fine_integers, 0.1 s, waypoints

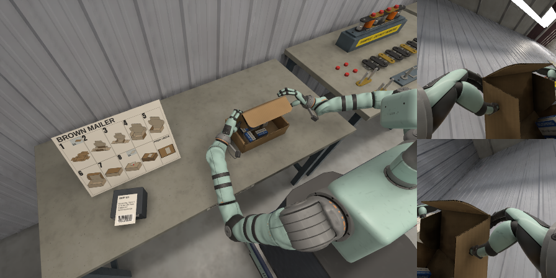R 540 -110 173, 40 85 -34, 36 19 91, 56, tips 15 6 105, 17 74 106, 4 74 106. L 536 117 176, 42 -84 -34, -37 18 -91, 35, tips 12 -17 104, 17 -67 105, 3 -63 105. Base. Camera 60 495 896, 51 -24 -83, -45 -89 -2
53957,-11006,17291,8334,23348,17373,5566,1491,571,10476,1735,7393,10559,385,7400,10562,53609,11671,17626,-8603,23215,-17319,3550,1208,-1653,10432,1731,-6674,10537,312,-6251,10470,0,0,0

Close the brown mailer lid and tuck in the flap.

52449,-10950,15392,6627,22142,17335,5483,1388,768,10493,1737,7396,10559,387,7399,10566,52079,11890,15583,-6883,22042,-17254,3462,1234,-1618,10471,1738,-6420,10525,314,-6272,10467,45,-10,5
